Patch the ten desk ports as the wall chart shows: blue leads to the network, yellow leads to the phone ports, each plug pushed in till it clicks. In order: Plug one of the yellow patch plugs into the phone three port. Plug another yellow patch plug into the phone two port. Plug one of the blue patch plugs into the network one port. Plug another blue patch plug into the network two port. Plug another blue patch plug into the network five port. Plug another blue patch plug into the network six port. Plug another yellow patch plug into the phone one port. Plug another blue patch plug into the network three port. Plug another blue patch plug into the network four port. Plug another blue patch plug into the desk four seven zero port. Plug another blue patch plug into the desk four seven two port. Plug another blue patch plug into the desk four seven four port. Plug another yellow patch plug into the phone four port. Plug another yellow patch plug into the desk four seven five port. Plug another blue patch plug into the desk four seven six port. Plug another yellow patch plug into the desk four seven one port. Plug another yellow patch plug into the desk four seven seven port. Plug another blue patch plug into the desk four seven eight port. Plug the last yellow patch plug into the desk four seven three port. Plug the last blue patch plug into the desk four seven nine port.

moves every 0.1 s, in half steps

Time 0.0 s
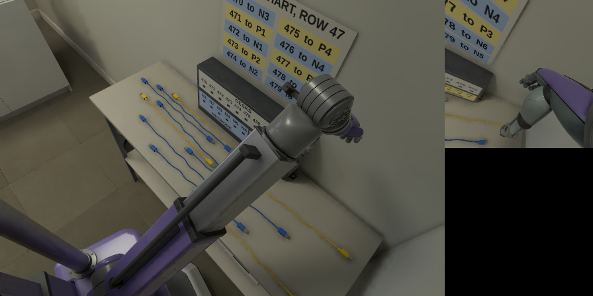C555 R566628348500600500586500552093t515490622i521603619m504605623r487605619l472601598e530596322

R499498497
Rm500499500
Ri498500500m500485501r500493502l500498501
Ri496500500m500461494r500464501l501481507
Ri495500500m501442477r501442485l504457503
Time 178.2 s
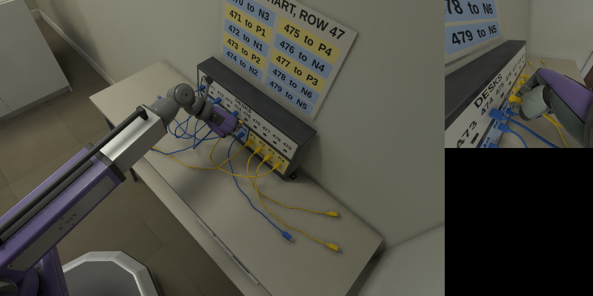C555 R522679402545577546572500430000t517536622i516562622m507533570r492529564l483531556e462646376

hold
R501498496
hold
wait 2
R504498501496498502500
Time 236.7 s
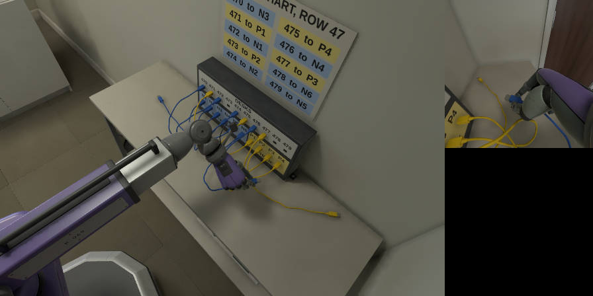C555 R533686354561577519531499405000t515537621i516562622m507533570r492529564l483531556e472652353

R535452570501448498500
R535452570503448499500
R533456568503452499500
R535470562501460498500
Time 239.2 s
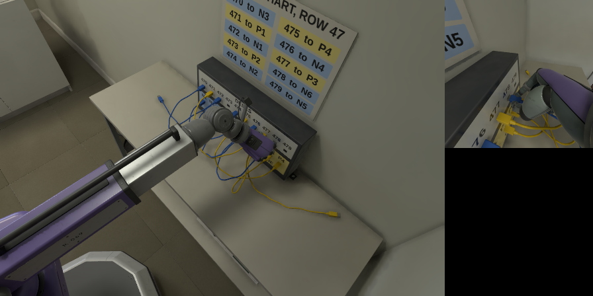C555 R548680381543577547571503430000t516538621i518562622m507533570r492529564l483531556e485645359

R507502519t506531482i505468486
R510502521t506529483i504466485
R513504523t507528484i506466486
R516504523i506466486
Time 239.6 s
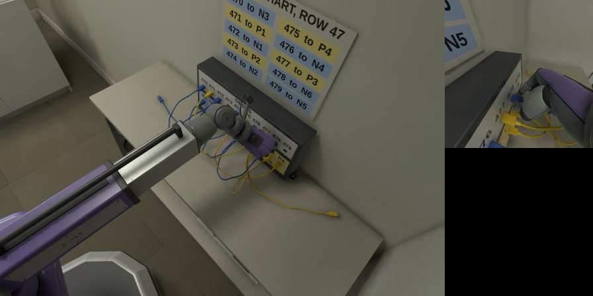C555 R549679383543577546571503429000t513541620i515564622m507533570r492529564l483531556e487645362

R513504521t506527485i507465486
hold
hold
hold
R503504507t508523488i506467488
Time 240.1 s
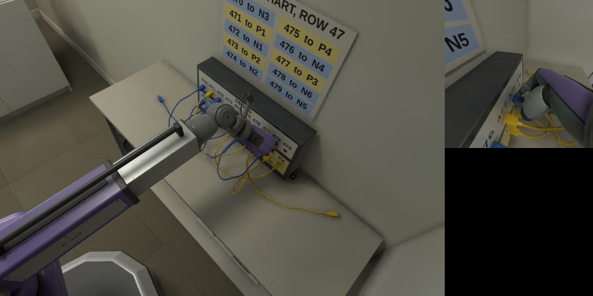C555 R550679384543577546570503429000t511541619i515565623m507533570r492529564l483531556e488645363

R498502499t506517493i504476493
R498500499t501506498i501492499
R500500500t499500500i500501500r500500499
R502500501500498500500r500500499
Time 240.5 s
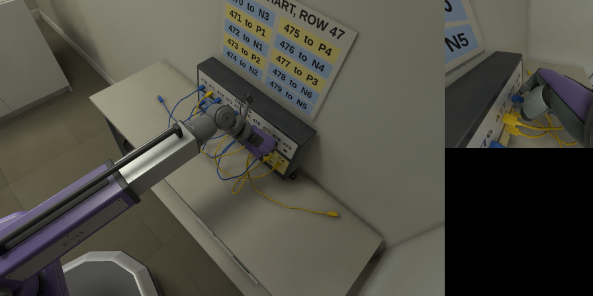C555 R549679383543577547571503430000t511540620i515566623m507533570r492529564l483531556e487645361

Rt500500499i500501500r499500500
R500500500t500499499r499500500
Rt500497499i500502500m500500501r500500501l500500501
Rt501490501i500505500m500500503r500500503l500499504
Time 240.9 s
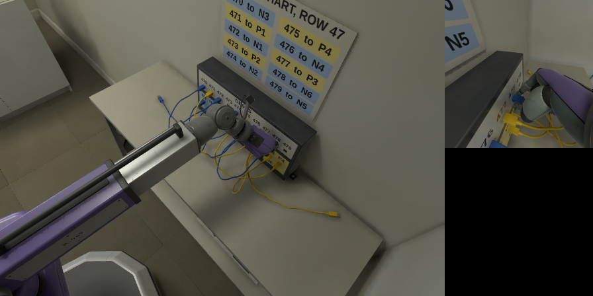C555 R550680384543577547571503430000t511538619i515568623m507533571r492529565l483531557e487645361

Rt503489502i500506500m500501510r500499505l500500508
Ri500503500m500501506r500502509l500500505
Ri500499500m500502510l500501508
R502498494t502497501i500497500m500502508r500501504l500501505
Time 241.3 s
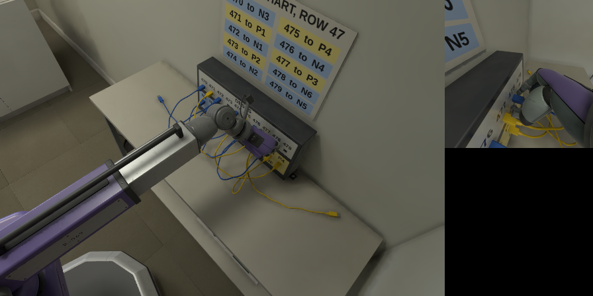C555 R550680384543577547571503430009t514529621i515572623m507534579r492530573l482531564e487645361

R504498491i500497500r499501504l500501506
R504498491t501498501i500498500l500501502
Rm499501502l500501502
Rr500501501l500501502
hold
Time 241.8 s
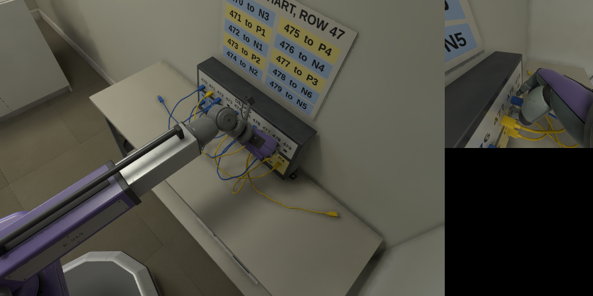C555 R550680383543577547571503430011t515526622i515569623m506536586r491531578l482532569e488645360

R498494496t500502500i500498500l500500502
R488476485
R480460469500502500500
R493466447500508500500
